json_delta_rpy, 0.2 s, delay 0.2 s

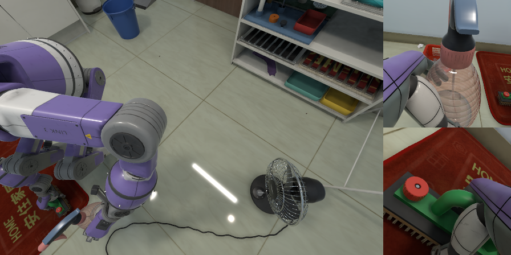R 351 -217 22, -6 0 -100, 84 -54 -5, 46, tips 15 11 124, 20 72 125, 4 72 125, -13 71 121. L 359 249 365, -18 -58 -79, -96 27 2, 81, tips 16 -1 124, 21 -96 125, 5 -97 125, -12 -90 122. Base. Camera 285 633 1013, -43 -10 -90, -10 99 -6

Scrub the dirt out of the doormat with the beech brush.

{"right": {"position": {"x": -16.4, "y": -24.2, "z": 0.0}, "grip": 0.32}, "left": {"grip": 0.68}}
